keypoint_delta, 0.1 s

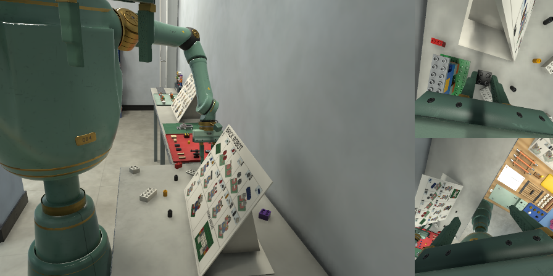R -129 39 429, 0 100 0, -56 0 -83, 110. L 28 470 1040, 6 96 -26, -97 0 -23, 31. Base. Camera 567, 2 34 94, 100 -6 0

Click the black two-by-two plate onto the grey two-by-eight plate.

R500500500 L538478525528501507468501493 B500500500
